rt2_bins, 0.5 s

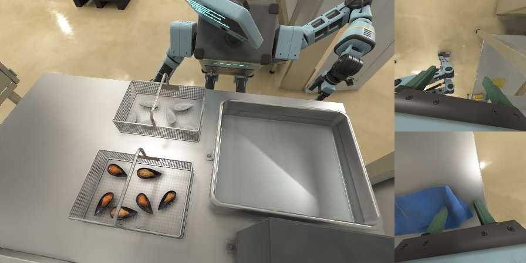R 501 -583 318, 5 -13 -99, -100 4 -6, 61. L 265 419 790, -4 -21 -98, 98 -19 0, 110. Camera 987 -37 1514, -52 -9 -85, -15 99 -1

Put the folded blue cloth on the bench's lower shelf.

0 123 127 163 130 118 130 98 128 128 128 128 128 128 0
